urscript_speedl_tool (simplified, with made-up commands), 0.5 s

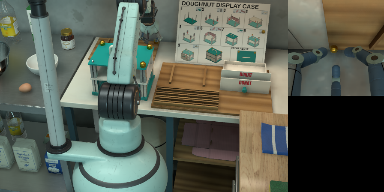R 6 999 1757, 10 86 51, -78 -26 58, 37, tips 0 -27 147, 23 13 147, -23 13 146. Base. Camera 1088, -2 61 79, 100 3 0

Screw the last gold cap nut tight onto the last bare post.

speedl(in_tool([-0.056, 0.021, 0.120, 0.06, 0.11, 0.00]), a=5)
rq_move(187)
set_thumb([0.000, 0.000, 0.000])
set_index([0.000, 0.000, 0.000])
set_middle([0.000, 0.000, 0.000])
set_base([0.000, 0.000, 0.000])
